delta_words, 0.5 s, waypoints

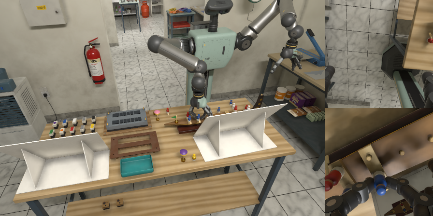R 188 757 958, 6 100 -1, 98 -6 -18, 10, tips 0 -13 144, 23 78 145, 0 15 146, -23 78 145. L 748 584 1201, 0 100 0, -98 0 -20, 126, tips 0 76 145, 23 -102 129, 0 -74 147, -23 -102 129. Base. Camera 850, -2 58 81, 100 3 0

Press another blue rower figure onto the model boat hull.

R right 1 down 9 close 10t500525486i500501500m500461476r500500500 L right 0t500500500i500499499r500499499 B500500500
